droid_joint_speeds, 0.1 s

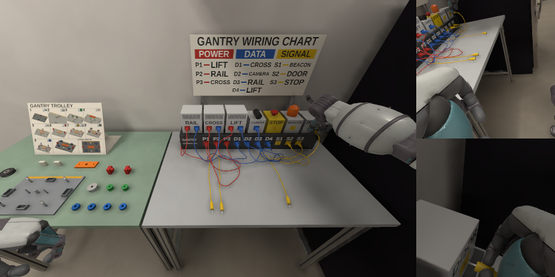R joints 94 56 -71 77 37 -84 115, 876 -597 142, 35 0 -94, 5 -100 2, 0, tips 26 43 133, 28 70 136, 8 56 78. L joints 105 115 -96 134 122 -61 -49, 301 409 144, -22 -14 -97, -51 86 0, 12, tips 24 -35 133, 26 -81 136, 9 -54 93. Torso joints 477. Base. Head 0 37. Camera 204 0 603, 80 0 -60, 0 -100 0

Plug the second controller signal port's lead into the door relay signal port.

[0.01, -0.03, 0.01, -0.04, -0.01, 0.00, -0.01, 1.00, 0.000, 0.000, 0.000, 0.000, 0.000, 0.000, 0.000, 0.000, 0.000, 0.00, 0.01, 0.00, 0.01, 0.00, 0.00, 0.00, 0.90, 0.000, 0.000, 0.000, 0.000, 0.000, 0.000, 0.000, 0.000, 0.000, 0.000, 0.000, 0.000, 0.00, 0.00, 0.00]
